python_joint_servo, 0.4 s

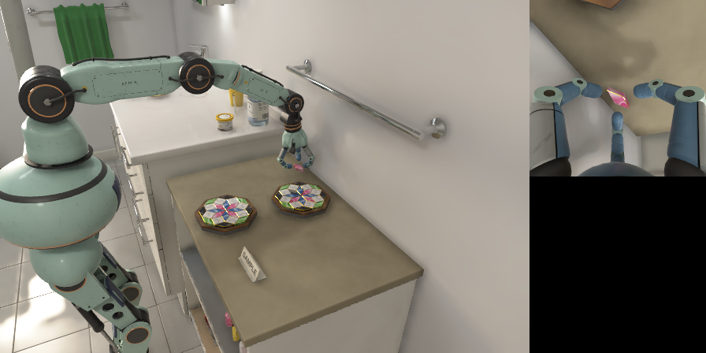R joints -1 80 36 -1 51 -115, 728 10 31, 16 -1 -99, -44 90 -8, 48, tips 0 -32 133, 28 16 133, -28 16 133. Torso joints 319. Base. Camera 71 -1089 732, 37 78 -51, 90 -43 -1
arm.servo_j([-0.018, 1.391, 0.629, -0.020, 0.887, -2.003])
arm.gripper.move(0.048)
arm.move_thumb(0.000, -0.032, 0.133)
arm.move_index(0.028, 0.016, 0.133)
arm.move_middle(-0.028, 0.016, 0.133)
torso.move(0.319)
base.move(0.000, 0.000, 0.000)

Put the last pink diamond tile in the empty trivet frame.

arm.servo_j([-0.024, 1.449, 0.538, -0.004, 0.899, -2.062])
arm.gripper.move(0.049)
